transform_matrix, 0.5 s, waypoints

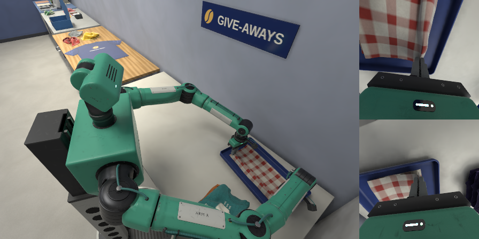R 757 -294 48, -10 -3 -99, -97 -23 10, 2. L 679 37 46, -10 -3 -99, -97 -24 10, 2. Base. Camera 191 -517 950, 19 70 -69, 96 -26 0
right matrix: 0.232 -0.968 -0.100 0.757 -0.973 -0.230 -0.028 -0.294 0.004 0.103 -0.995 0.048; gripper: 0.002
left matrix: 0.238 -0.966 -0.101 0.679 -0.971 -0.236 -0.028 0.037 0.003 0.104 -0.995 0.046; gripper: 0.002
base: 0.000 0.000 0.000

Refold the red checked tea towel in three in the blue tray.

right matrix: 0.232 -0.966 -0.114 0.757 -0.973 -0.231 -0.030 -0.294 0.003 0.118 -0.993 0.040
left matrix: 0.238 -0.965 -0.113 0.679 -0.971 -0.236 -0.030 0.038 0.003 0.117 -0.993 0.039; gripper: 0.001
